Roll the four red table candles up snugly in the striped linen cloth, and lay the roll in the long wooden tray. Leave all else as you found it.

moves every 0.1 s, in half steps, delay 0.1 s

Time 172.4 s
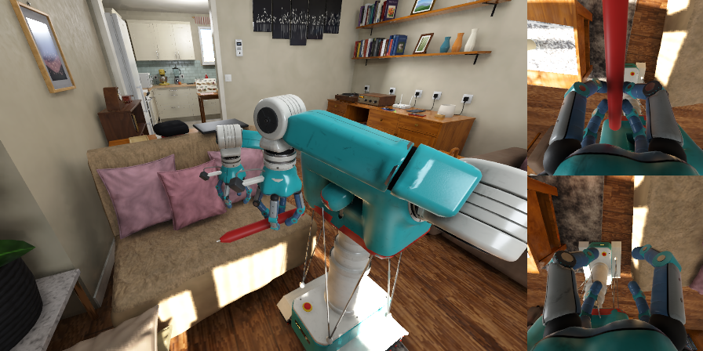C527 R472600405499600500530501595063t500462623i538500623m500538623r462500623e465567470 L504574343499600500405500530026t500520622i519500622m500480622r481500622e564542299

R500502500 Li478504488r521504489
Li478504488r521504489
Li478504488r521504489
Li478504488r521504489
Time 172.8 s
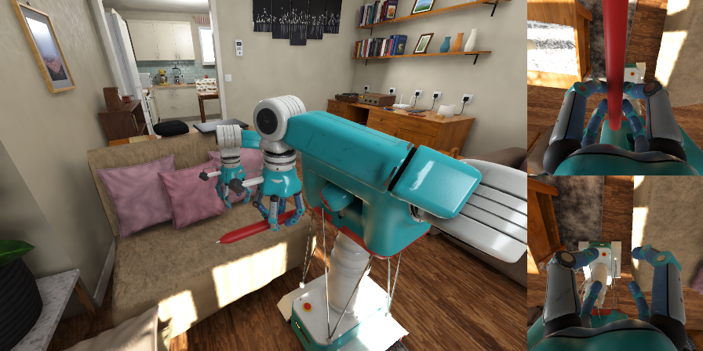C527 R471600405499600500530501595063t500462623i538500623m500538623r462500623e465567470 L504574343499600500405500530026t500520622i519500622m500480622r481500622e564542299

Li478504488r521504489
Li478504488r521504489 B500500500
R506506498498494506500 L500510498500510500500i478504488r521504489
R509520490491486512500e497494548 L492524494500524500500i478504488r521504489
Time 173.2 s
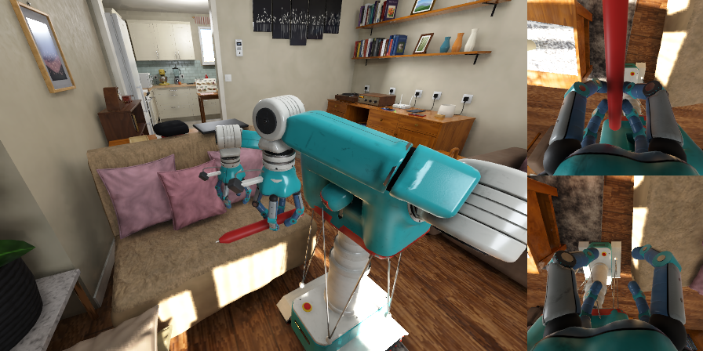C527 R471600404499600499529501596063t500462623i538500623m500538623r462500623e464567468 L505574342500600499404500529026t500520622i519500622m500480622r481500622e565542298

R514524501487482515500e499496558 L490530505500534500500i478504488r521504489e469506522
R512522499487480517500e498508554 L488530503500536502500i478504488r521504489e461510524
R510526490487478515500 L484534493500534502500i478504488r521504489
R510528490487478515500 L484538495500534500500i478504488r521504489
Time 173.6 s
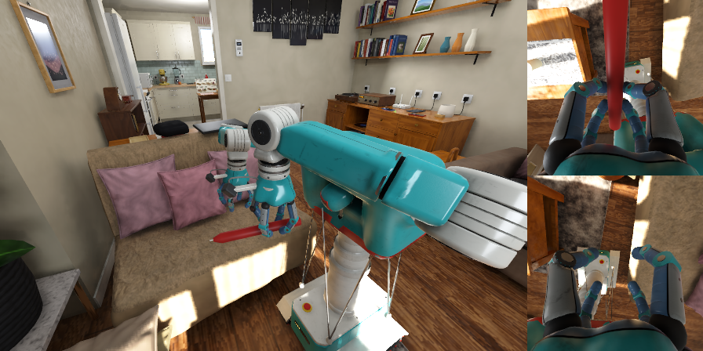C527 R473605404488599491517511598063t500462623i538500623m500538623r462500623e465566474 L501580343499600500414499550026t500520622i519500622m500480622r481500622e562545298

R512524493487478515500 L486532497500536500500i478504488r521504489
R512524493489478518500 L488530497500536500500i478504488r521504489
R512526491489478518500 L486534495500534500500i478504488r521504489
R512526491487478515500e500534546 L484534495500534500500i478504488r521504489
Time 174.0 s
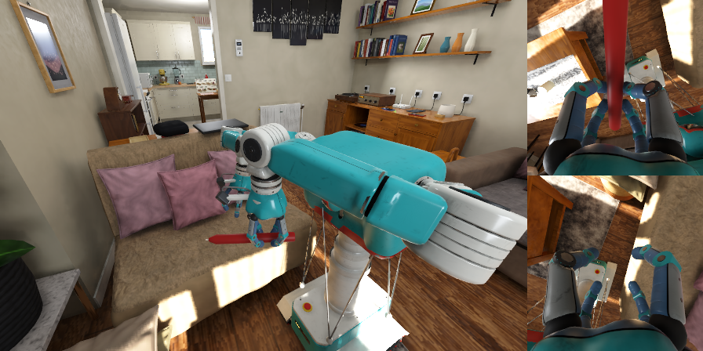C527 R475610403479596479498521598063t500462623i538500623m500538623r462500623e465569477 L498587342500600500430500572026t500520622i519500622m500480622r481500622e558550298

R510526492487480515500 L488532497502534500500i478504488r521504489
R508528492487480515500 L488532497500534502500i478504488r521504489
R510526492487480515500 L488534495500536502500i478504488r521504489
R510524494487478517500 L486534497500536500500i478504488r521504489
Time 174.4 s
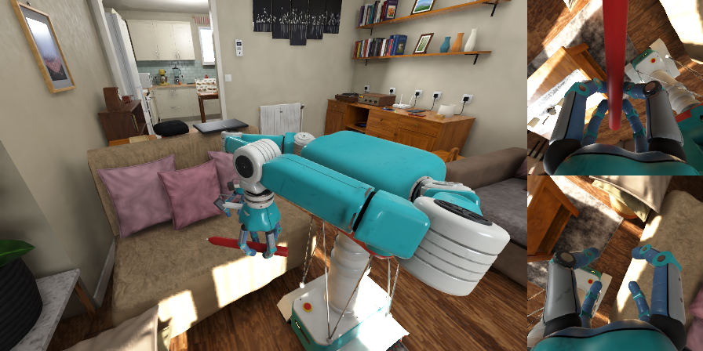C527 R476616401472590467480528594063t500462623i538500623m500538623r462500623e464575480 L494594342500600500451500587026t500520622i519500622m500480622r481500622e556555298

R510524492487478517500 L488532499500534500500i478504488r521504489
R512526491489480516500 L488532499500534500500i478504488r521505489
R514524489489482514500 L488532497500534500500i478504488r521505489
R515522487489482514500 L488532495500534502500i478504488r521505489
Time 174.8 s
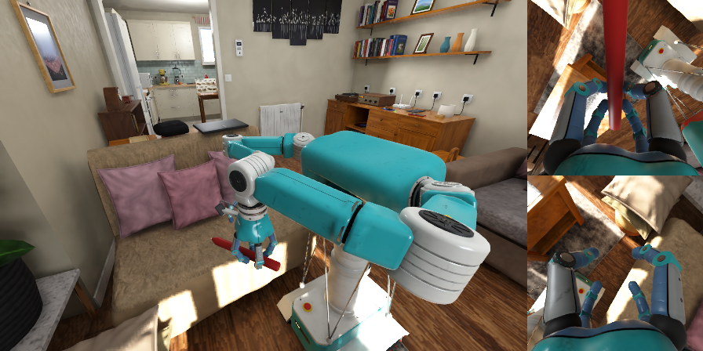C527 R478620400468583455463533587063t500462623i538500623m500538623r462500623e464581484 L491600342500600500473500596026t500520622i519500622m500480622r481500622e553560299

R515520485489482514500 L486532497500536502500i478504488r521505489
R517518481492484512500t500499500i501500500m500501500r499500500 L486530497500536500500i478505488r521505489
R515518481492486512500t500498500i502500500m500502500r498500500 L486530495500534500500i478505488r521505489
R515518481492486512500 L486532497502534500500i478505488r521505489
